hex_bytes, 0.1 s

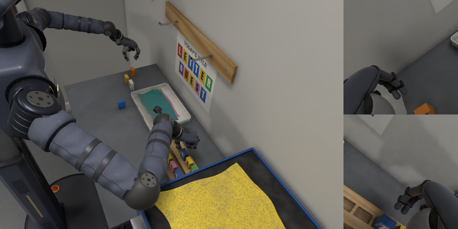R 92 892 683, 2 100 -3, 91 0 42, 31, tips 15 24 125, 24 70 125, 7 70 125, -10 40 66, -22 39 59. L -193 890 1300, 0 100 0, -89 0 -45, 32, tips 15 -23 124, 24 -71 125, 6 -71 126, -10 -40 66, -21 -39 59. Base. Camera 1011, 3 72 70, 100 -4 0

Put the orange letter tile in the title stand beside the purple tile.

7F27FB7BF7EB802802A677FF7CD80080083380080083380080080080080080080080380181A800800800AB4800800800800800800800800800800800800800800800800800800
